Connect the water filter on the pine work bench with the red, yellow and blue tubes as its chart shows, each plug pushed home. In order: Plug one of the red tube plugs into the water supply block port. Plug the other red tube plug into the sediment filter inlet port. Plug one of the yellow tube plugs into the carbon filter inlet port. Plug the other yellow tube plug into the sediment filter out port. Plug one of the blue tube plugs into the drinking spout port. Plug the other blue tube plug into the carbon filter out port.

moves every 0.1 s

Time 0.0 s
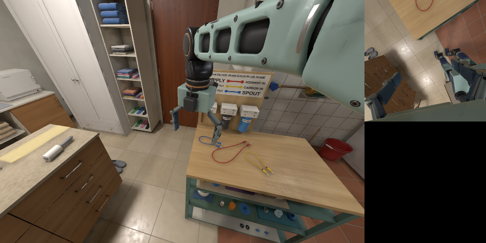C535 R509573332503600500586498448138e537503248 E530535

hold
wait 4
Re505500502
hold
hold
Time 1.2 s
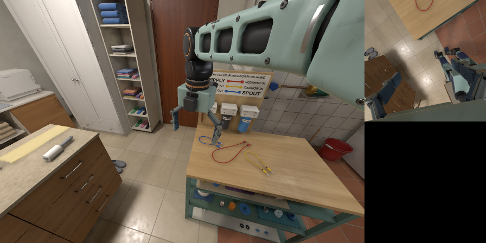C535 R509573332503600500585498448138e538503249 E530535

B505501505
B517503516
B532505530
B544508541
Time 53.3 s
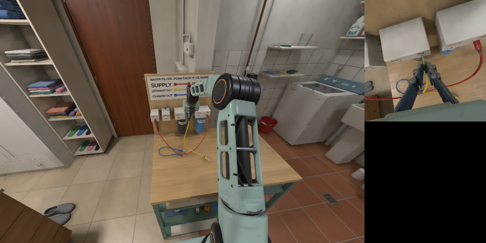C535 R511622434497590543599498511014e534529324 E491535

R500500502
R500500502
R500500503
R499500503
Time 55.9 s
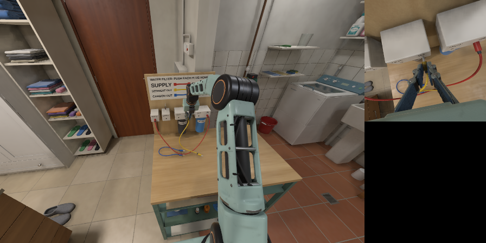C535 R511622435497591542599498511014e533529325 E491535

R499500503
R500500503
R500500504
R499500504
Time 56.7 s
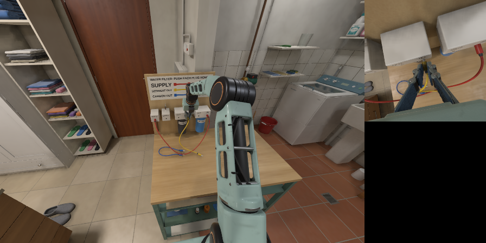C535 R511622437497591542599498511014e533531327 E491535

hold
R500499502
R500499503
R500499504
R499499504
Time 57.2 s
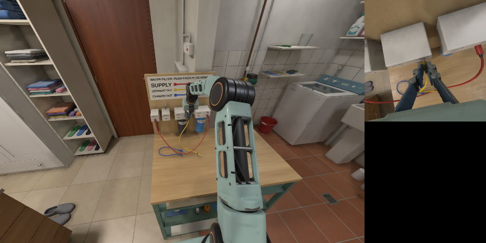C535 R511622438497591542599498511014e533532327 E491535

R499499504
R500499504
R500499505
R500499506
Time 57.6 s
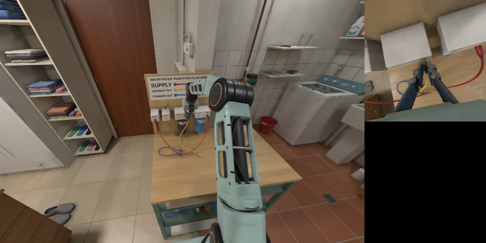C535 R511622438497591541599498511014e533532328 E491535

R500500507
R499500507
R499500508
R499500508
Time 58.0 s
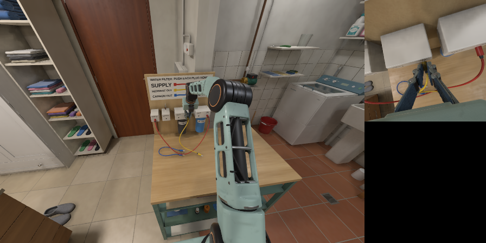C535 R510622439497591541599498511013e532533329 E491535

R499500508
hold
hold
R500500503
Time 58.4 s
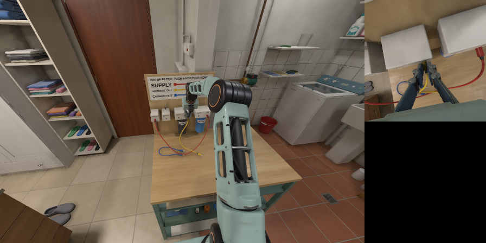C535 R510622439497591541599498511013e532534330 E491535

R500500501
R501500499
R501499497
hold
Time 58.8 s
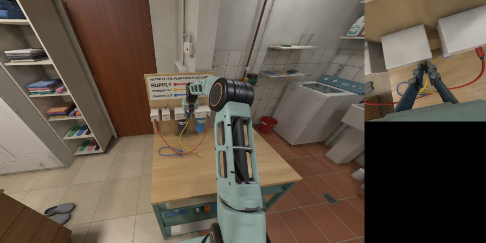C535 R510622439497590542599498511014e533532327 E491535

hold
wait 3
R501499498500500500519
R501498498
R501494496
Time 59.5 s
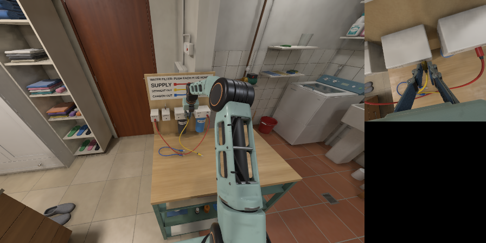C535 R511622439497590543599498512023e533532328 E491535

R500489495
R500481491
R501476489
R501483492
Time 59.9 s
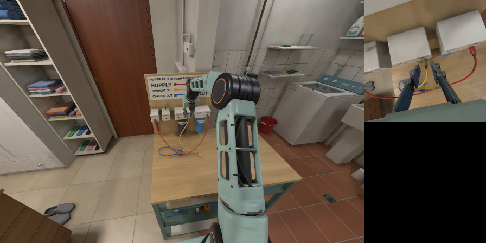C535 R511614435497590543599498511033e533527323 E491535

R500495498
hold
hold
R502500495499503500500
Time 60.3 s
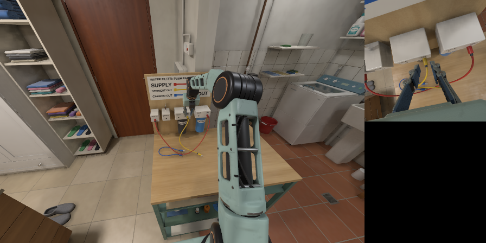C535 R511613435497590543599498512033e533527323 E491535

R505499491499507500504
R507499487499511500500
R508499485498514501500
R509499484497515500500
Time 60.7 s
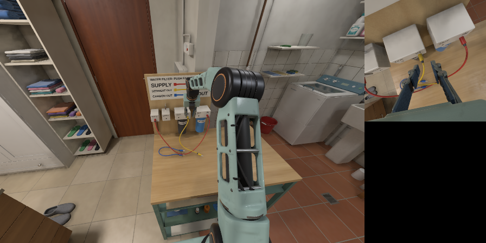C535 R514612430502591541600499496037e531523319 E491535

R509498484497516500500
R509499485498516500500
R509500487498515500500
R509501488497515500500
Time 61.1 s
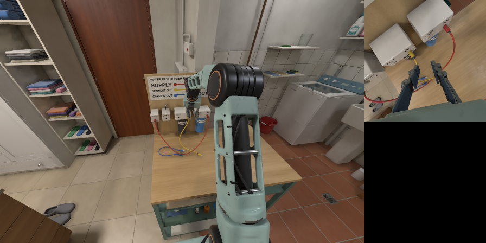C535 R517612423511593536596499473037e527521316 E491535

R508501488498515501500
R507501488499515501500
R507503487498515501504
R507505489498515501500
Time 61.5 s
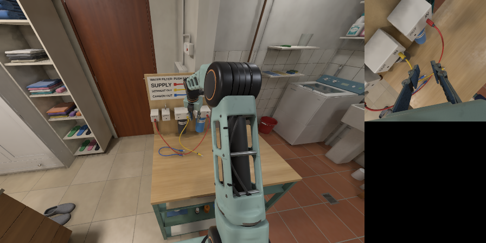C535 R521613418517594530588499452038e525519314 E491535

R507506490498515501500
R508507490498515501497
R507508490498515501500
R507509490498515501500
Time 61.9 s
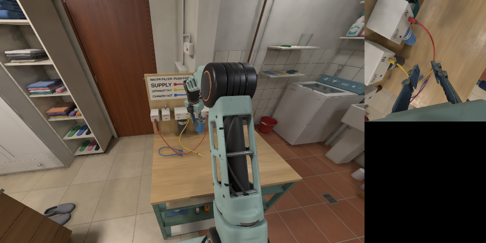C535 R524616413522595523574499433038e523520314 E491535

R506509490499515501500
R506510491499515502500
R506511491498516502503
R506511493498515501500
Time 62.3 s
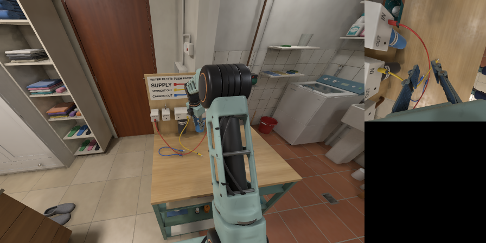C535 R527620409524596516556500417039e521521315 E491535

R505511494498515501500
R505512493498515501500
R505512494499514501500
R504511495499512501500
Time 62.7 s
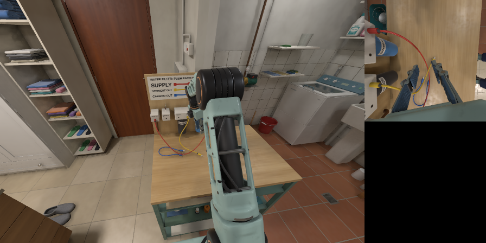C535 R529625407525596508537498407041e520523318 E491535

R502508497499508501500
hold
R501500500500501500500
hold
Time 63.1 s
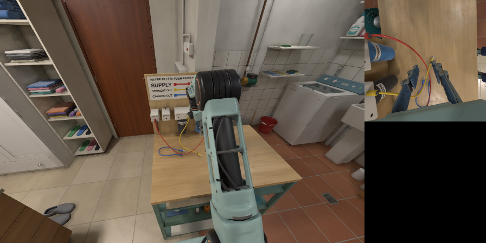C535 R530627406525597505529498404041e520524320 E491535

hold
R500502497500503500500e503500500
R499504495500506501503
R499506493500509502500
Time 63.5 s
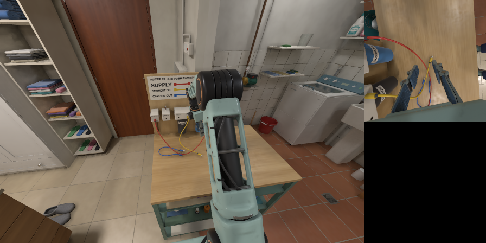C535 R530628405524597504523498403044e520524319 E491535

R500509492500512502494
R500512493500512502500
R499514494500513502494
R499516494500513501500
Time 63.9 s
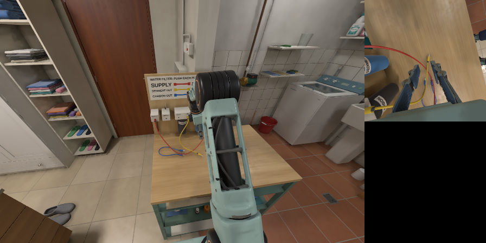C535 R530634402522598499504499400035e520525320 E491535

R499518495500512501500
R499519497500512502500
R500520497500513502496
R501520498500513502500
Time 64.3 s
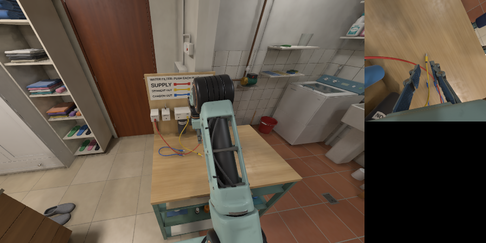C535 R530642400519598495485498401032e519529324 E491535

R500520498500512502500
R500522499500511502500
R500524500500510502500
R500527501501509502500
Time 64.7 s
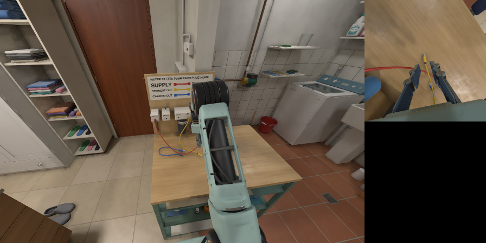C535 R530652400515599492469497405031e518534328 E491535

R500528502501508501503
R500523502501506501500
R500516502501503500497
R500508501500501500500
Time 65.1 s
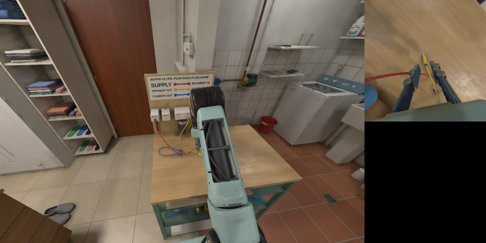C535 R530661401514599492462498408029e518539332 E491535

hold
R500500500
hold
hold
hold
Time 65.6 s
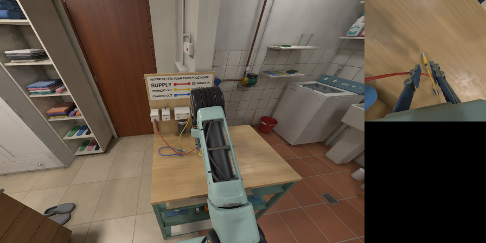C535 R530661401514599492462498408030e518539333 E491535

R502504499501500502503
R505507498502501504497
R507512497502501506500
R506515498502500507500
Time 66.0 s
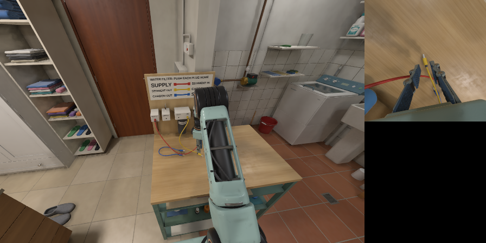C535 R531664400508599494461498408027e522539333 E491535

R502518499502500505500
R500517500502500503500
R498515500
R499510501
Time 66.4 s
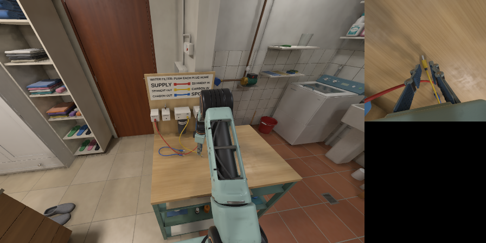C535 R532672400503600496462498408026e525541335 E491535

R499505501
hold
hold
R501505501
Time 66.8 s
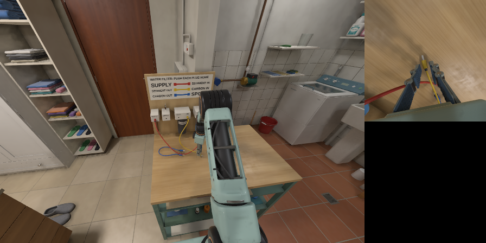C535 R531673400503600497462498408027e525542335 E491535

R500509501499499500500
R500510501
R499508501500500500494
R500505501
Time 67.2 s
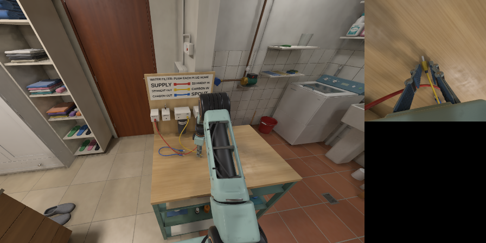C535 R531677400503600496462497407023e525545337 E491535

hold
R500500500
R500500499500500500479
R500500500
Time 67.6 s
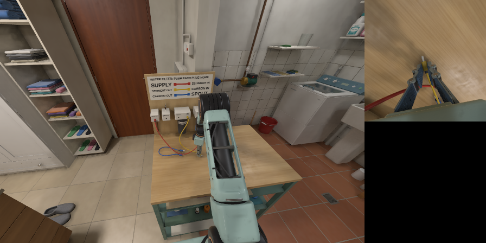C535 R531677400503600496462497407014e525546338 E491535

hold
R500500500
hold
hold
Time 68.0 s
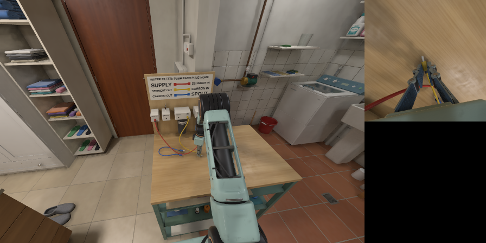C535 R531677401503600496462497407013e525546338 E491535

R501492499500498500500
R502482497500495499500
R503473496500493498500e502482489
R504469496499492497500
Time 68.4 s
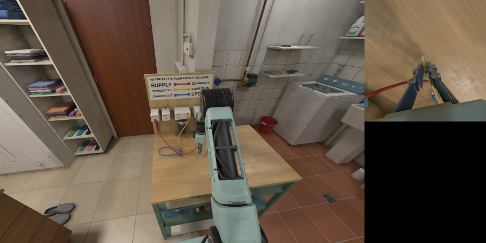C535 R533669399505600497470498405013e525541334 E491535

R504469498499490497500
R502473498499488497500
R503475499499487497500
R504476500500485496500
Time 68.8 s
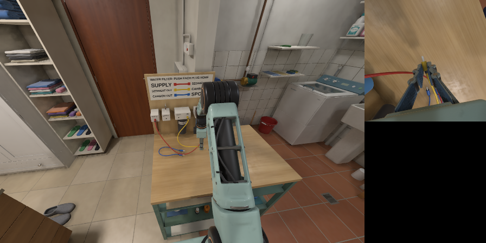C535 R534657399511599497488499401013e525534329 E491535

R504476501500484496500
R503477501500485497500
R504478501500485497500
R505480501500485496500
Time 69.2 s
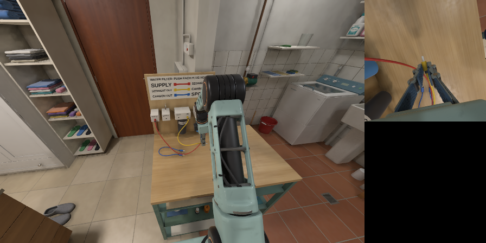C535 R536647399516599501512499401013e525528324 E491535

R504481501500485496500
R502482502500485497500
R501484503501484497500
R501485503501485497500
